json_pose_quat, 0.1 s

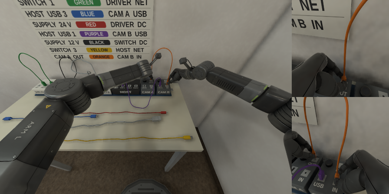R 689 -149 91, 8 56 -83, 100 -6 6, 0, tips 15 36 124, 16 58 126, 6 45 66, -10 42 58, -21 41 53. L 746 -33 88, 35 -46 -82, -83 -55 -5, 0, tips 16 -36 124, 16 -56 125, 7 -46 62, -10 -43 56, -22 -42 51. Base. Head 0 35. Camera 166 -1 465, 71 0 -70, 0 -100 0
{"right": {"position": [0.689, -0.149, 0.091], "rotation": [0.181, -0.689, -0.662, -0.232], "gripper": 0.000, "thumb": [0.015, 0.036, 0.124], "index": [0.016, 0.058, 0.126], "middle": [0.006, 0.045, 0.066], "ring": [-0.010, 0.042, 0.058], "little": [-0.021, 0.041, 0.053]}, "left": {"position": [0.746, -0.033, 0.088], "rotation": [0.123, 0.837, -0.457, 0.275], "gripper": 0.000, "thumb": [0.016, -0.036, 0.124], "index": [0.016, -0.056, 0.125], "middle": [0.007, -0.046, 0.062], "ring": [-0.010, -0.043, 0.056], "little": [-0.022, -0.042, 0.051]}, "base": [0.000, 0.000, 0.000], "head": [0.002, 0.611]}

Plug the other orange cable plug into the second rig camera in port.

{"right": {"position": [0.689, -0.149, 0.088], "rotation": [0.182, -0.690, -0.662, -0.230], "thumb": [0.016, 0.044, 0.122], "index": [0.017, 0.050, 0.124], "middle": [0.006, 0.045, 0.065], "ring": [-0.010, 0.042, 0.057]}, "left": {"position": [0.747, -0.033, 0.083], "rotation": [0.123, 0.837, -0.457, 0.274], "thumb": [0.017, -0.048, 0.120], "index": [0.018, -0.044, 0.120], "middle": [0.007, -0.045, 0.062], "ring": [-0.011, -0.042, 0.056]}}
